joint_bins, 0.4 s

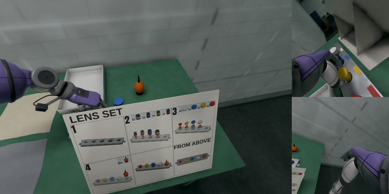R joints 21 128 31 113 114 -69 40, 411 -258 494, 0 0 -100, 100 0 0, 96, tips 15 -12 123, 21 106 124, 4 106 125, -13 107 122. L joints 111 78 -121 107 119 -37 -65, 389 281 70, 0 0 -100, -34 94 0, 34, tips 15 -22 124, 23 -71 125, 6 -70 125, -10 -43 56. Torso joints 474. Base. Head 12 50. Camera 139 16 539, 63 13 -77, 21 -98 0

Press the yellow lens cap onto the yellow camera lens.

128 128 128 128 128 128 128 255 128 128 128 128 128 128 128 128 128 128 128 128 124 126 128 125 130 131 124 50 128 128 128 128 128 128 128 128 128 128 128 128 128 128 128 128 128 128
